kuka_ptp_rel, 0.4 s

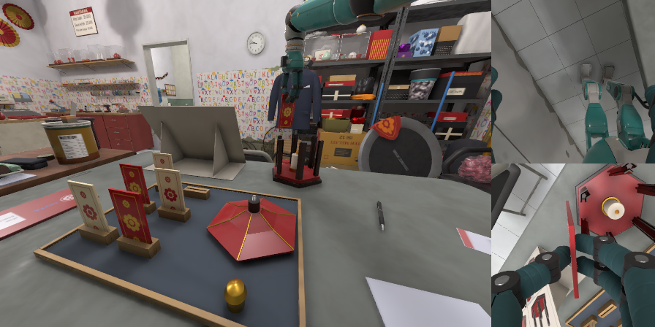R joints 101 81 -70 30 -89 99 -5, 514 -657 291, 4 -3 -100, -92 38 -5, 0, tips 0 -8 145, 12 7 146, -12 7 146. L joints 109 80 -61 112 -69 102 -29, 426 236 332, 0 0 -100, 0 -100 0, 126, tips 0 75 145, 12 -74 147, -12 -74 147. Torso joints 434. Base. Head -46 20. Camera 168 -67 271, 66 -67 -34, -72 -70 0

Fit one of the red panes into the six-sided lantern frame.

R: PTP_REL {A1 -4.13, A2 3.12, A3 0.71, A4 7.25, A5 2.94, A6 0.47, A7 4.92}
